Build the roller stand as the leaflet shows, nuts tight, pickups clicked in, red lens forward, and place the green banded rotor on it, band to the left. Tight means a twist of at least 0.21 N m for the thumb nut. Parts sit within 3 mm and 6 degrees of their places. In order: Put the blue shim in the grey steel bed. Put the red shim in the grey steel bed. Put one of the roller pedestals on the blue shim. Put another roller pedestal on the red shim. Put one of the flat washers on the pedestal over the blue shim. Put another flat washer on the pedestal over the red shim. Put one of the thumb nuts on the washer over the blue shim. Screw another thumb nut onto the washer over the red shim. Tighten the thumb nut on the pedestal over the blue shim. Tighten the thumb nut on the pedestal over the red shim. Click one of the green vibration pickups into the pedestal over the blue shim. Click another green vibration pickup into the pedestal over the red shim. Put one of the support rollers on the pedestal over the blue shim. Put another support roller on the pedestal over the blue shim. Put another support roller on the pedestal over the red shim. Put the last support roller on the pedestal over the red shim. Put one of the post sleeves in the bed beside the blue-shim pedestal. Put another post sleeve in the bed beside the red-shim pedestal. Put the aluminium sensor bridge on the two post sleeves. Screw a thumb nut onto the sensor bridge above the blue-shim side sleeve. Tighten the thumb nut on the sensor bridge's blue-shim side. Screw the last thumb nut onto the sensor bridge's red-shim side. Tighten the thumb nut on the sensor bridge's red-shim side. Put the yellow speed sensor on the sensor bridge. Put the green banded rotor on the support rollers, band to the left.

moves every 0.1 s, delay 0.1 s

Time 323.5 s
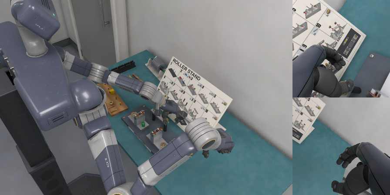C546 R552691372500600500580500561037t515521624i524573625m506573625r490541566l478539560e479689329 L526754458501600500401500488040t523479624i524424625m506424626r490460566l478461560e433711499

L493501509t492509500
Lt491505500
L499500501t493500500
Lt495498500
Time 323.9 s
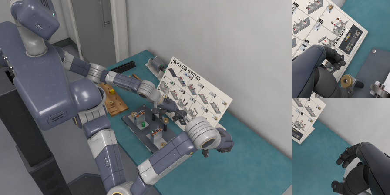C546 R552691373500600500580500561037t515521624i524573625m506573625r490541566l478539560e479689329 L524755461500600500401500487050t515489625i524424625m506424626r490460566l478461560e431712500

Lt497496500
Lt499495500
L500499503t500494499
L501500509t500494499
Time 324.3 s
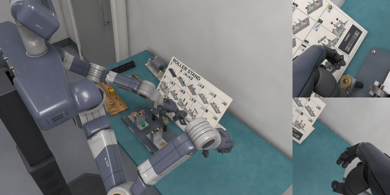C546 R552691373500600500580500561037t515521624i524573625m506573625r490541566l478539560e479689329 L524755460500600500401500487049t513488625i524424625m506424626r490460566l478461560e431712500

L504500512t500493499
L508500511t500491499
L511499506t500490500
L512499500t502490500
